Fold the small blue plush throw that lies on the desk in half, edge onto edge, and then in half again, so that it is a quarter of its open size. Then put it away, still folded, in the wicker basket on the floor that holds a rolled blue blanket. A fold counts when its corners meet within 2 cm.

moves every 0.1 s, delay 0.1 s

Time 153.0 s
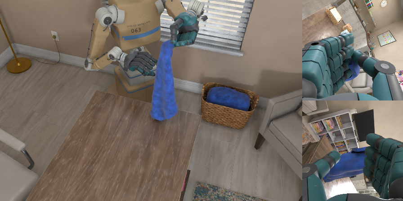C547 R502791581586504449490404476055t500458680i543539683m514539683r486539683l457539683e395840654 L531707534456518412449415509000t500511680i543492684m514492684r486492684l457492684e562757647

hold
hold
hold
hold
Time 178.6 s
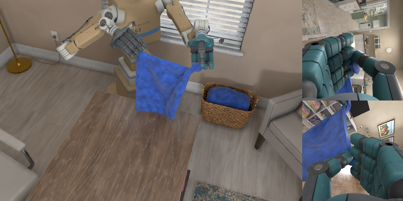C547 R486737554569514429478410461000t500486680i543505683m514505683r486505683l457505683e373773608 L566737528494521402481404481000t500510680i543492684m514492684r486492684l457492684e567780653

hold
hold
hold
hold
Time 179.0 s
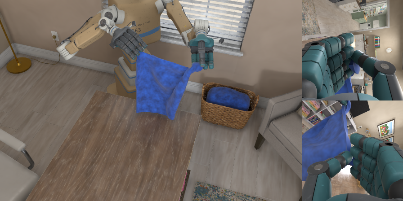C547 R486737554569514429478410461000t500486680i543505683m514505683r486505683l457505683e373773608 L566737528494521402481404481000t500510680i543492684m514492684r486492684l457492684e567780653

hold
hold
hold
hold
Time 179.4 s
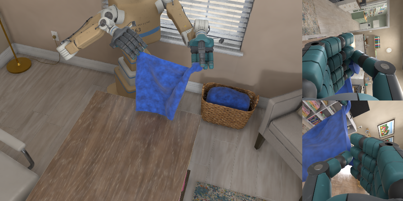C547 R486737554569514429478410461000t500486680i543505683m514505683r486505683l457505683e373773608 L566737528494521402481404481000t500510680i543492684m514492684r486492684l457492684e567780653

hold
hold
hold
hold
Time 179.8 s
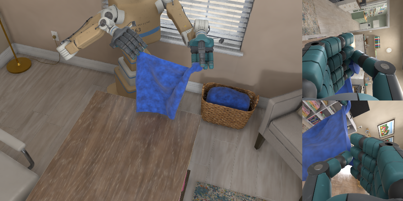C547 R486737554569514429478410461000t500486680i543505683m514505683r486505683l457505683e373773608 L566737528494521402481404481000t500510680i543492684m514492684r486492684l457492684e567780653

hold
hold
R503492494496500504500 L499508507499502500500
R507486485492500509500 L497519513498505500500
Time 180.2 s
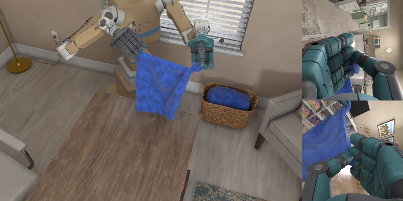C547 R486735553568514428480409464000t500486680i543505683m514505683r486505683l457505683e376775607 L565738529493520402481404481000t500510680i543492684m514492684r486492684l457492684e567782653

R512481478489500514500 L497528516498506499500
R514478475488500516500 L494530518497508499500
R513477474487500516500 L491532520496509499500
R513476474486500516500 L490533521496509499500
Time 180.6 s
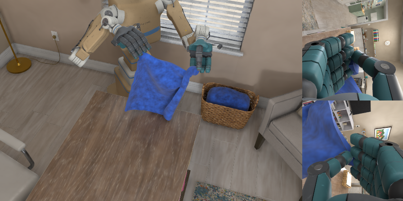C547 R491727541565517426503402480000t500487680i543505683m514505683r486505683l457505683e397779597 L563751536483516403478403488000t500510680i543492684m514492684r486492684l457492684e569797661

R514476474486500517500 L487532520496509499500
R516477475486500517500 L485531517496510500500
R519478477486500518500 L481530513497510500500
R521479479486500518500 L477528510497510499500
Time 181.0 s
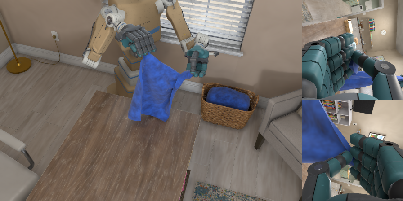C547 R499718529562519424529404500000t500487680i543505683m514505683r486505683l457505683e418775591 L557765543471511405477403496000t500510680i543492684m514492684r486492684l457492684e567811669

R522480482486500517500 L472526508497510499500
R523482485487500517500 L470523506496510499500
R521483487489500516500 L471520505497509499500
R519485489490500514500 L476518505498508500500
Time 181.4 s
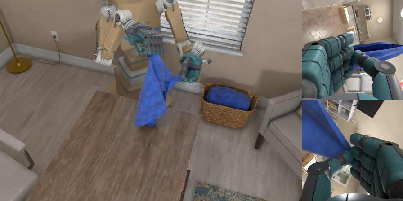C547 R508711521558521421553417517000t500487680i543505683m514505683r486505683l457505683e436769590 L544776545458507409476403504000t500510680i543492684m514492684r486492684l457492684e559819673

R515487492491500510500 L481513504498507500500
R511490494493500508500 L485510503498505500500
R509491494494500507500 L486508503498504499500
R508491495494500506500 L488509503499504500500
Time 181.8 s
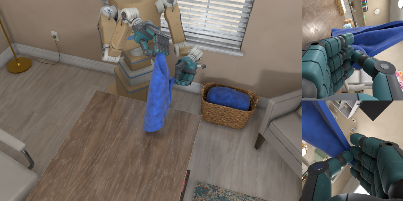C547 R514708517555522420564428525000t500487679i543505683m514505683r486505683l457505683e444765591 L537781546451504413476403509000t500510680i543492684m514492684r486492684l457492684e555822674

R506492498496500504500 L493505503
hold
L501500503500501499500
hold
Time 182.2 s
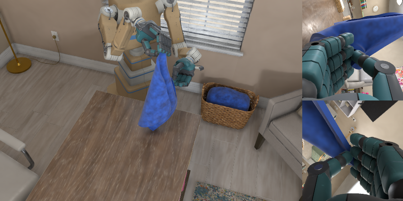C547 R515707516555522419567431527000t500487679i543505683m514505683r486505683l457505683e446764591 L535783547449503414477403511000t500510680i543492684m514492684r486492684l457492684e554822674

hold
L501500502
hold
hold
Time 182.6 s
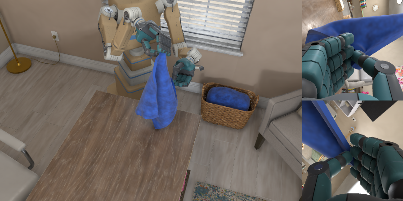C547 R515707516555521419567431527000t500487679i543505683m514505683r486505683l457505683e446764591 L535783546449503414477403511000t500510680i543492684m514492684r486492684l457492684e554822674

hold
R500497502
hold
hold
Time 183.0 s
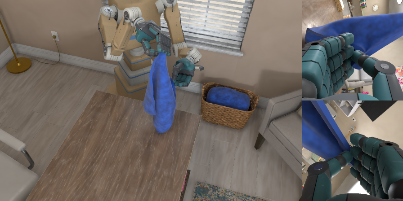C547 R515707516555521419567431527000t500487679i543505683m514505683r486505683l457505683e446764591 L535783546449503414477403511000t500510680i543492684m514492684r486492684l457492684e554822674

hold
hold
hold
hold
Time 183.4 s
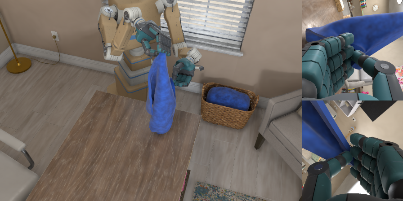C547 R515707516555521419567431527000t500487679i543505683m514505683r486505683l457505683e446764591 L535783546449503414477403511000t500510680i543492684m514492684r486492684l457492684e554822674

hold
hold
hold
hold
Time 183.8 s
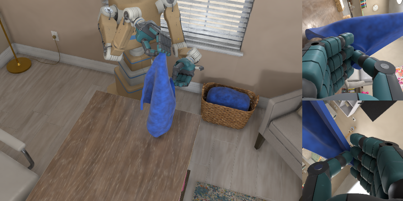C547 R515707516555521419567431527000t500487679i543505683m514505683r486505683l457505683e446764591 L535783546449503414477403511000t500510680i543492684m514492684r486492684l457492684e554822674

hold
hold
hold
hold
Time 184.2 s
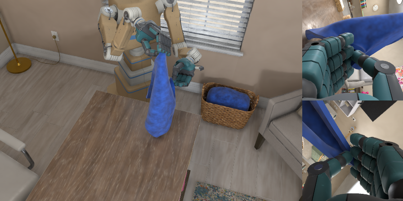C547 R515707516555521419567431527000t500487679i543505683m514505683r486505683l457505683e446764591 L535783546449503414477403511000t500510680i543492684m514492684r486492684l457492684e554822674

hold
hold
hold
hold
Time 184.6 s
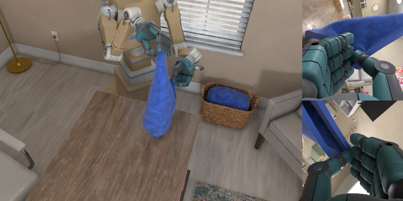C547 R515707516555521419567431527000t500487679i543505683m514505683r486505683l457505683e446764591 L535783546449503414477403511000t500510680i543492684m514492684r486492684l457492684e554822674

hold
hold
hold
hold
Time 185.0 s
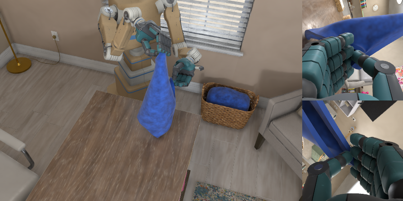C547 R515707516555521419567431527000t500487679i543505683m514505683r486505683l457505683e446764591 L535783546449503414477403511000t500510680i543492684m514492684r486492684l457492684e554822674

hold
hold
hold
hold
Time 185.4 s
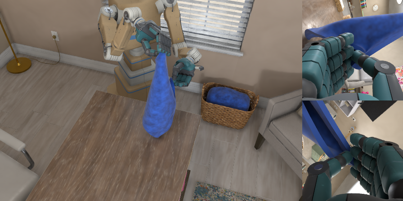C547 R515707516555521419567431527000t500487679i543505683m514505683r486505683l457505683e446764591 L535783546449503414477403511000t500510680i543492684m514492684r486492684l457492684e554822674

hold
hold
hold
L500505500t500477487i500510495m500510495r500510495l500510495
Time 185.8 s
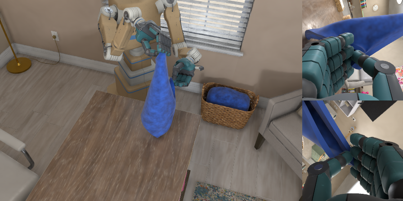C547 R515707516555521419567431527000t500487679i543505683m514505683r486505683l457505683e446764591 L535783546449503414477403511000t500510680i543492684m514492684r486492684l457492684e554822674

L499510498t500490493i500499498m500499498r500499498l500499498
L498513498t500514499i500482500m500488500r500488500l500482500
L498514498t500524500i500475500m500472500r500472500l500475500
L500512500t500529501i500480500r500474500l500480500
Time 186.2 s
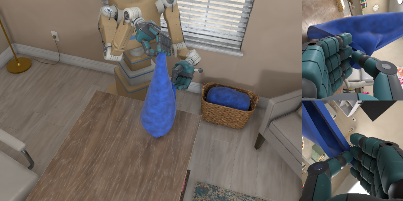C547 R515706516555521419567431527000t500487679i543505683m514505683r486505683l457505683e446764591 L534788545449503414476403510012t500518679i543480684m514480684r486480684l457480684e552823674

L501509503499500498500t500524501i500483500m500483500r500481500l500483500
L507507510495501492500t500514501r500492500
L512505517490502484500t500507500
L516505522486503478500
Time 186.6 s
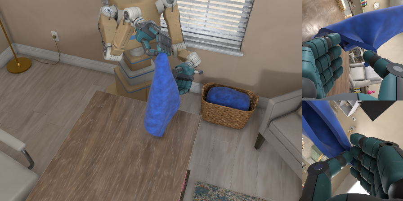C547 R515707516555521419567431527000t500487679i543505683m514505683r486505683l457505683e446764591 L537792548449503414465408518049t500539680i543463684m514463684r486463684l457463684e554826678

L516505523484503475500
L513503519483503474500
L509501514483502474500
L505500510482502474500
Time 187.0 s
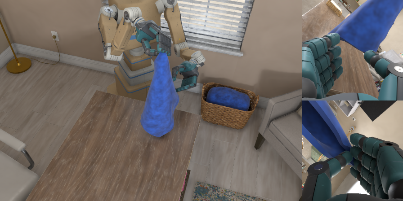C547 R515707516555521419567431527000t500487679i543505683m514505683r486505683l457505683e446764591 L542794556447502416435436540051t500540680i543463684m514463684r486463684l457463684e558829684

L504499508482502473500
L504498506482501473500
L503498507483501474500
L503499506485501477500
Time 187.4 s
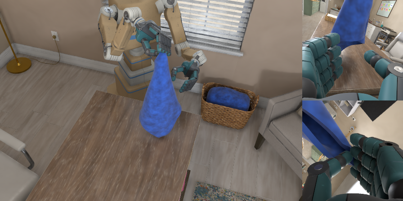C547 R515707516555521419567431527000t500487679i543505683m514505683r486505683l457505683e446764591 L544794558445500416418480553051t500540680i543463684m514463684r486463684l457463684e560830686

L502499505488501482500
L501498504494501490500
hold
L500498501
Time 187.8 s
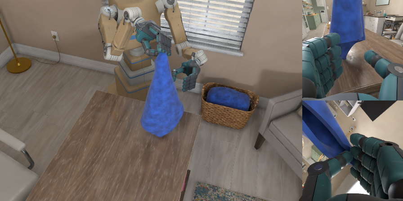C547 R515707516555521419567431527000t500487679i543505683m514505683r486505683l457505683e446764591 L545794559445501417417500555051t500540680i543463684m514463684r486463684l457463684e561830687

hold
hold
hold
hold
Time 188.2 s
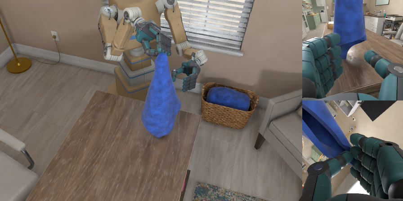C547 R515707516555521419567431527000t500487679i543505683m514505683r486505683l457505683e446764591 L545795559445501417417500555051t500540680i543463684m514463684r486463684l457463684e561830687

hold
hold
hold
hold
